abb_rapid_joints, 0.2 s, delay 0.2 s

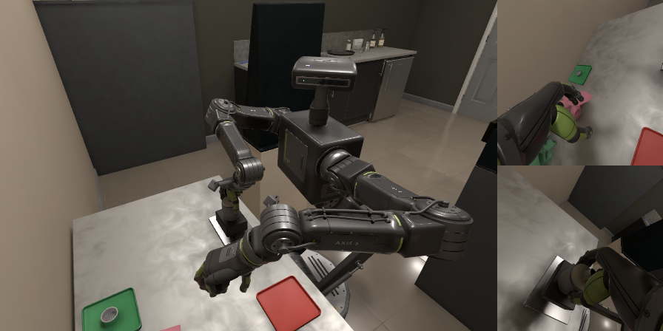R joints 111 -12 -101 86 -71 114 -6, 360 53 925, 0 -1 -100, 15 -99 1, 52, tips 15 13 124, 24 81 125, 6 80 125, -10 41 62, -21 40 56. L joints -24 107 33 99 113 -59 -10, 467 387 999, 0 -1 -100, -89 45 0, 56, tips 15 -11 124, 24 -82 126, 6 -82 125, -10 -40 66, -21 -39 60. Torso joints 317. Base. Camera 542 741 1523, -29 -80 -53, -94 34 -1
T_ROB_R: MoveAbsJ [111.0,-11.8,-101.1,86.4,-71.5,113.9,-5.6], vmax, fine, tool0;
T_ROB_R: g_MoveTo 52.0;
T_ROB_R: Set_thumb [15.2,13.2,124.3];
T_ROB_R: Set_index [24.0,80.6,125.2];
T_ROB_R: Set_middle [5.5,79.9,125.0];
T_ROB_R: Set_ring [-9.6,40.6,61.6];
T_ROB_R: Set_little [-20.8,40.0,55.9];
T_ROB_L: MoveAbsJ [-24.1,107.3,33.2,99.0,113.2,-58.7,-10.2], vmax, fine, tool0;
T_ROB_L: g_MoveTo 55.9;
T_ROB_L: Set_thumb [15.0,-11.3,124.3];
T_ROB_L: Set_index [23.6,-82.3,125.6];
T_ROB_L: Set_middle [5.9,-82.2,125.4];
T_ROB_L: Set_ring [-9.9,-40.1,66.5];
T_ROB_L: Set_little [-21.3,-39.0,59.7];
Set_torso [316.6];
Set_base [0.0,0.0,0.0];

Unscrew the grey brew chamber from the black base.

T_ROB_R: MoveAbsJ [113.5,-3.4,-98.7,108.8,-93.4,102.5,-39.4], vmax, fine, tool0;
T_ROB_R: g_MoveTo 37.3;
T_ROB_R: Set_thumb [14.9,26.9,122.4];
T_ROB_R: Set_index [23.6,72.1,124.5];
T_ROB_R: Set_middle [5.7,71.0,123.3];
T_ROB_R: Set_ring [-9.6,40.6,58.3];
T_ROB_R: Set_little [-21.0,40.4,53.3];
T_ROB_L: g_MoveTo 56.2;
T_ROB_L: Set_thumb [15.2,-11.4,124.4];
T_ROB_L: Set_index [23.6,-82.5,125.6];
T_ROB_L: Set_middle [5.8,-82.4,125.4];
T_ROB_L: Set_ring [-9.9,-40.1,66.8];
T_ROB_L: Set_little [-21.4,-38.7,59.3];
Set_base [0.0,-0.1,0.0];
